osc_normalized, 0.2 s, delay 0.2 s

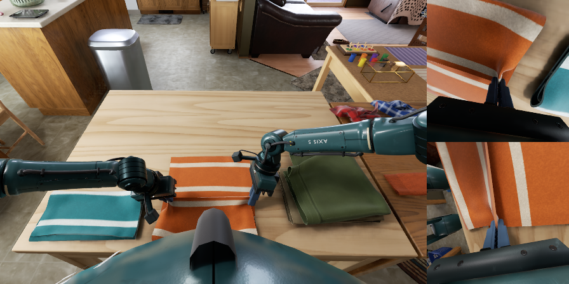R 396 -118 832, -33 22 -92, 94 -1 -34, 3. L 404 141 830, 19 -20 -96, -2 98 -21, 4. Base. Head 0 48. Camera 108 0 1420, 67 0 -74, 0 -100 0

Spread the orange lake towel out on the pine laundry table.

[0.002, 0.003, -0.004, 0.000, 0.000, 0.000, 1.00, 0.001, -0.003, -0.002, 0.000, 0.000, 0.000, 1.00, 0.000, 0.000, 0.000, 0.000, 0.000]
